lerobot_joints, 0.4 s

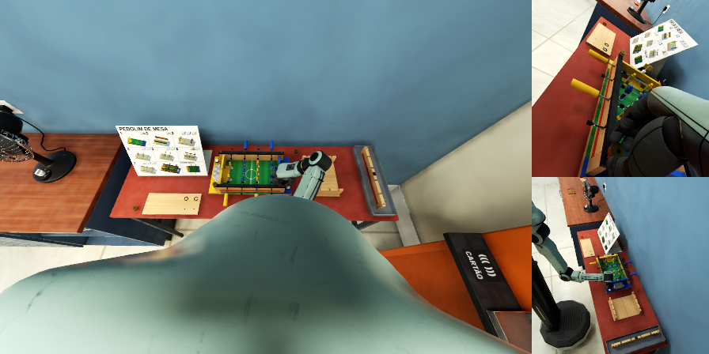R joints 18 10 94 38 -108 -90, 503 -12 122, 0 0 -100, 12 99 0, 17, tips 19 39 148, 30 75 149, 8 75 149, -13 52 67. Torso joints 803. Base. Head 10 62. Camera 93 10 944, 46 8 -88, 17 -99 0
{"j1.pos": 17.6, "j2.pos": 10.2, "j3.pos": 94.0, "j4.pos": 38.4, "j5.pos": -107.9, "j6.pos": -89.9, "grip.pos": 15, "thumb_x.pos": 19.3, "thumb_y.pos": 39.1, "thumb_z.pos": 148.0, "index_x.pos": 30.5, "index_y.pos": 74.8, "index_z.pos": 149.0, "middle_x.pos": 7.8, "middle_y.pos": 75.3, "middle_z.pos": 149.4, "ring_x.pos": -13.4, "ring_y.pos": 52.1, "ring_z.pos": 67.0, "t1.pos": 803.5, "forward.pos": 0.0, "left.pos": 0.0, "turn_left.pos": 0.0, "pan.pos": 9.9, "tilt.pos": 62.1}

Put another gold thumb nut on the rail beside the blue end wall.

{"j1.pos": 17.5, "j2.pos": 10.1, "j3.pos": 92.6, "j4.pos": 38.1, "j5.pos": -106.7, "j6.pos": -90.8, "grip.pos": 1, "thumb_x.pos": 21.2, "thumb_y.pos": 50.1, "thumb_z.pos": 144.0, "index_x.pos": 29.6, "index_y.pos": 70.3, "index_z.pos": 147.9, "middle_x.pos": 7.8, "middle_y.pos": 68.3, "middle_z.pos": 146.4, "ring_x.pos": -13.4, "ring_y.pos": 52.1, "ring_z.pos": 67.0, "t1.pos": 803.4, "forward.pos": 0.1, "left.pos": 0.0, "turn_left.pos": 0.0, "pan.pos": 10.0, "tilt.pos": 62.1}
